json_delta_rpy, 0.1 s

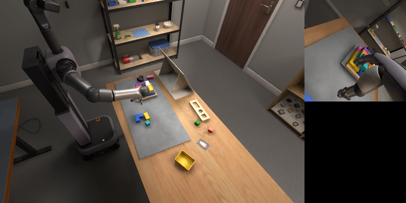R 470 -354 939, 0 0 -100, 9 100 0, 70, tips 13 -2 104, 20 80 105, 5 80 105, -8 34 55. Base. Camera 248 -1102 1820, 26 60 -76, 91 -41 -1

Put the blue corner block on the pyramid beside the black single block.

{"arm": {"position": {"x": -10.7, "y": -16.4, "z": -7.4}}}
